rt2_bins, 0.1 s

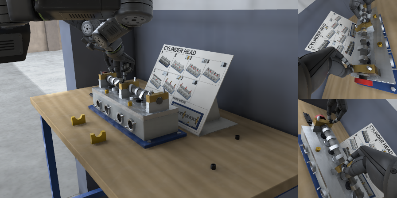R 450 -47 176, 0 0 -100, 88 47 0, 2, tips 12 29 104, 13 49 105, 6 38 53, -8 36 47, -18 35 43. L 504 155 175, 0 1 -100, -60 80 1, 1, tips 15 -30 104, 13 -50 105, 5 -37 53, -9 -36 47, -18 -35 43. Base. Camera -41 -1058 442, 49 82 -30, 85 -52 -3

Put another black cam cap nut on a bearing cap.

0 128 128 128 128 129 126 255 129 129 128 128 128 128 128 128 128 128 128 128 128 128 128 128 128 128 128 127 127 255 127 128 128 128 128 128 128 128 128 128 128 128 128 128 128 128 128 128
